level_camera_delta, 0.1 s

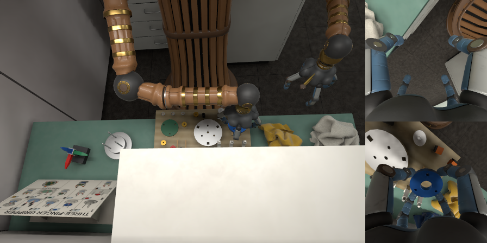R 140 1024 347, 0 100 -1, 98 0 -22, 81, tips 0 -50 178, 51 0 178, 0 50 178, -50 0 178. L 457 1017 515, 0 100 0, -100 0 2, 150, tips 0 85 179, 85 0 179, 0 -84 179, -84 0 179. Base. Camera 1125, -10 94 34, 99 10 0

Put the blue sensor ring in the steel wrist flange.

R461472496500503500485t500517494i472500490m500474490r526500490 L499500500500500500501t500500500i500500500m500500500r500500500
